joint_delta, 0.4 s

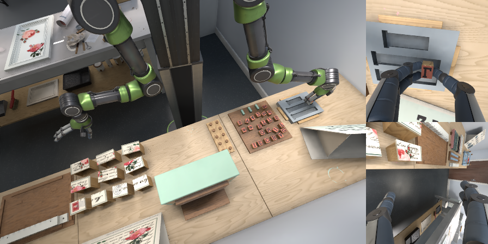R joints 70 -15 125 0 -100 0, 217 -594 1083, 26 -72 -65, 22 -61 76, 126, tips 0 -75 146, 12 74 147, -12 74 147. L joints 79 15 68 -19 -49 -149, 158 742 911, -1 -4 -100, -20 98 -4, 18, tips 0 18 145, 12 -17 146, -12 -17 146. Torso joints 828. Base. Camera 611 -22 1799, -46 -2 -89, 15 98 -10

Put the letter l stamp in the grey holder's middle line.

Ri500500500m500500500 L501505483495514505486t500493498i500506498m500506498
